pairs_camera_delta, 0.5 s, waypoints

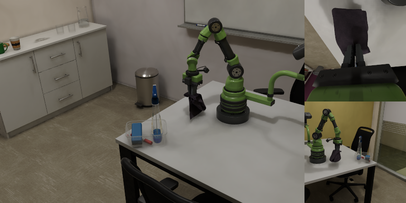R 214 -53 1822, 6 89 46, 74 27 -62, 8. Camera 960, -6 -89 -46

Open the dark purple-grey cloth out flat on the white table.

position x=-6 y=-31 z=-22 rotation rx=-0.4 ry=-6.7 rz=-3.4 grip=-2
